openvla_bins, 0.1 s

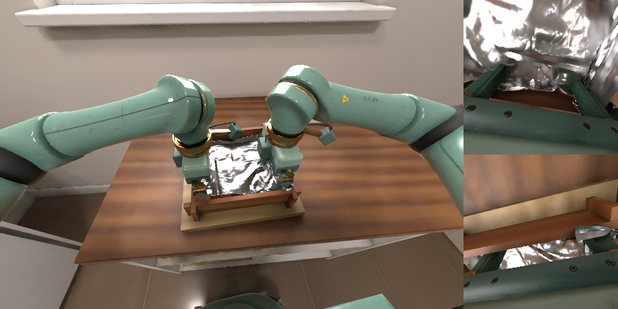R 103 43 408, 0 64 77, 14 76 -64, 110. L -71 61 394, 0 64 77, 14 76 -64, 110. Base. Head -10 50. Camera 374, 0 -64 -77

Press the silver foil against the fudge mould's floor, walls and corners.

124 124 126 127 128 128 255 131 123 127 127 128 128 255 128 128 128 128 128
